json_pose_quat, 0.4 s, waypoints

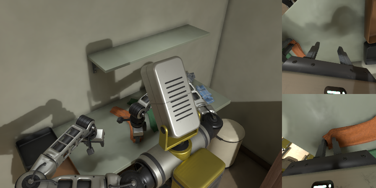R 328 -41 15, 6 -4 -100, 83 -56 8, 21. L 383 169 85, 24 -23 -94, 68 73 0, 60. Base. Camera -303 468 917, 61 -52 -60, -65 -76 0
{"right": {"position": [0.328, -0.041, 0.015], "rotation": [0.033, 0.882, 0.471, 0.018], "gripper": 0.021}, "left": {"position": [0.383, 0.169, 0.085], "rotation": [0.159, 0.358, 0.918, -0.065], "gripper": 0.060}, "base": [0.000, 0.000, 0.000]}

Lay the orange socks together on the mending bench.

{"right": {"position": [0.331, -0.044, 0.013], "gripper": 0.012}}
